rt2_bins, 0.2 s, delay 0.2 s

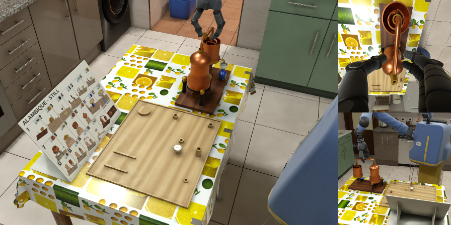R 794 -279 312, -9 7 -99, -91 -41 5, 40, tips 0 -32 177, 15 31 178, -15 31 178. Base. Camera -27 792 1046, 52 -53 -67, -71 -71 0

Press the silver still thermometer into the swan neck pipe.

0 128 128 129 128 128 128 180 128 128 128 128 128 128 128 128 128 128 128 128
